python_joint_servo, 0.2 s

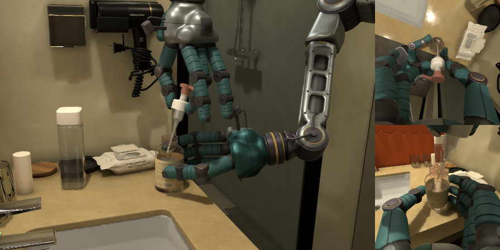R joints 16 89 22 101 153 68 -134, 819 152 65, 88 44 -18, 44 -90 -1, 65, tips 0 -48 231, 37 44 234, 0 45 234, -37 45 234. L joints -39 69 -61 77 39 59 138, 815 120 223, 3 4 -100, 91 -42 1, 39, tips 0 35 232, 37 -124 232, 0 -32 235, -37 -124 232. Torso joints 206. Camera 401 1000 424, 40 -88 -26, -91 -42 2
right.servo_j([0.282, 1.551, 0.380, 1.761, 2.672, 1.190, -2.332])
right.gripper.move(0.065)
right.move_thumb(0.000, -0.048, 0.231)
right.move_index(0.037, 0.044, 0.234)
right.move_middle(0.000, 0.045, 0.234)
right.move_ring(-0.037, 0.045, 0.234)
left.servo_j([-0.679, 1.203, -1.064, 1.343, 0.680, 1.022, 2.401])
left.gripper.move(0.039)
left.move_thumb(0.000, 0.035, 0.232)
left.move_index(0.037, -0.124, 0.232)
left.move_middle(0.000, -0.032, 0.235)
left.move_ring(-0.037, -0.124, 0.232)
torso.move(0.206)

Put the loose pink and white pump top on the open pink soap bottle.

right.servo_j([0.282, 1.552, 0.380, 1.761, 2.670, 1.192, -2.332])
right.gripper.move(0.050)
right.move_thumb(0.000, -0.027, 0.226)
right.move_index(0.037, 0.034, 0.232)
right.move_middle(0.000, 0.033, 0.232)
right.move_ring(-0.037, 0.032, 0.232)
left.servo_j([-0.647, 1.212, -1.063, 1.298, 0.707, 1.075, 2.491])
left.gripper.move(0.025)
left.move_thumb(0.000, 0.027, 0.229)
left.move_middle(0.000, -0.018, 0.231)
